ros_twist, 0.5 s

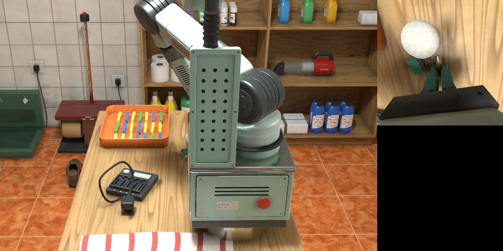R 332 75 17, 21 1 -98, 5 -100 0, 13. Camera -1176 155 914, 89 -2 -46, -2 -100 1

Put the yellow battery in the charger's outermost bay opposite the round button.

twist: {linear: {x: -0.014, y: 0.008, z: 0.073}, angular: {x: 0.00, y: 0.00, z: -0.07}}
gripper: {position: 0.000}
